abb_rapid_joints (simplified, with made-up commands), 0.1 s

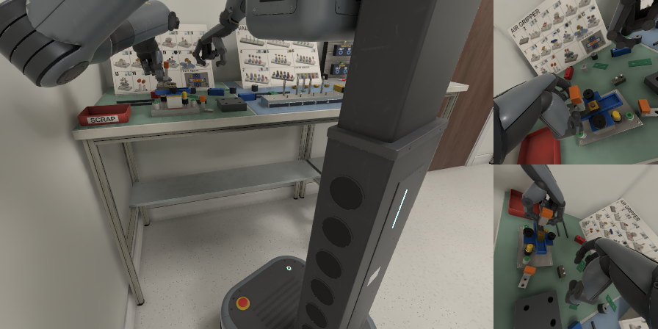R joints 99 59 -104 111 -116 39 -118, 511 -28 987, 1 1 -100, 89 46 1, 21, tips 17 21 108, 26 72 109, 6 44 75, -13 40 67. L joints 20 51 -34 123 38 -68 42, 537 146 951, -6 -13 -99, -96 27 2, 5, tips 17 -30 107, 25 -59 109, 6 -45 63, -14 -43 56. Torso joints 711. Base. Camera -278 454 1104, 68 -55 -48, -63 -78 1
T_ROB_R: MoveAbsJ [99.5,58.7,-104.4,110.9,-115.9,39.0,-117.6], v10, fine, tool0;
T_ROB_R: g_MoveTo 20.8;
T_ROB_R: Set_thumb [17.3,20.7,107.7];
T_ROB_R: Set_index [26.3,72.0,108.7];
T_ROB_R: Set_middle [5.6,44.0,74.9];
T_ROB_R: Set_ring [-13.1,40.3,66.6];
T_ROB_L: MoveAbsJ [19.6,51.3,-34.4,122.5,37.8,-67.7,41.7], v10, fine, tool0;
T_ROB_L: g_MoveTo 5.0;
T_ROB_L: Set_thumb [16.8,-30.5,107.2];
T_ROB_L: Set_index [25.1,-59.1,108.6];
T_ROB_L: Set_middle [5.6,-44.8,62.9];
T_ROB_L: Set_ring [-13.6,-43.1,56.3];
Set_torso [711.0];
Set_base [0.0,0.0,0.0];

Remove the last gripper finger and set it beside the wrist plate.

T_ROB_R: MoveAbsJ [99.5,58.6,-104.4,110.8,-115.9,39.0,-117.6], v10, fine, tool0;
T_ROB_R: g_MoveTo 20.4;
T_ROB_R: Set_thumb [17.3,21.2,107.8];
T_ROB_R: Set_index [26.0,72.1,108.7];
T_ROB_R: Set_middle [5.6,44.0,75.0];
T_ROB_R: Set_ring [-13.1,40.3,66.7];
T_ROB_L: MoveAbsJ [19.7,51.4,-33.6,121.4,39.1,-67.0,41.2], v50, fine, tool0;
T_ROB_L: g_MoveTo 0.0;
T_ROB_L: Set_thumb [18.3,-36.1,105.4];
T_ROB_L: Set_index [25.1,-53.4,106.0];
T_ROB_L: Set_middle [5.6,-44.9,63.0];
T_ROB_L: Set_ring [-13.5,-43.1,56.3];
